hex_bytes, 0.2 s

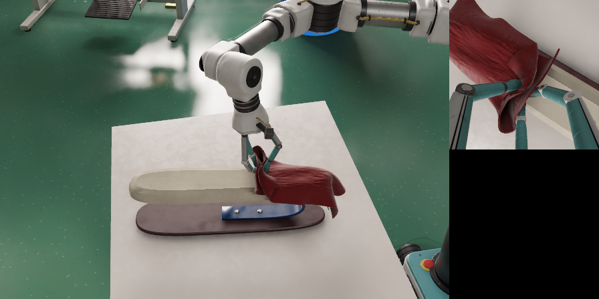R 42 972 1034, 13 99 0, -99 13 -1, 6, tips 0 -10 200, -5 5 198, -11 1 201. Base. Camera 1142, -3 66 75, 100 5 0

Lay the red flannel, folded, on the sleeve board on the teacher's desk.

7FB8A17EE815806802F9C800800800800800800800800800800800800
